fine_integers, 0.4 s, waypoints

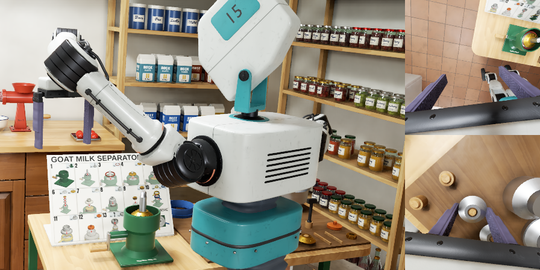R 384 -311 831, 0 0 -100, 44 -90 0, 67. L 426 310 1208, 0 0 -100, 0 -100 0, 128. Base. Camera -799 1010 1530, 70 -69 -20, -69 -72 8
38390,-31127,83054,30594,7022,-9,6697,42580,31016,120772,31415,2,2,12800,0,0,0

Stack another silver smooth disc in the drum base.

39047,-29116,87701,30599,7021,17,6110,42576,30992,120748,31415,2,4,12800,4,-2,-2
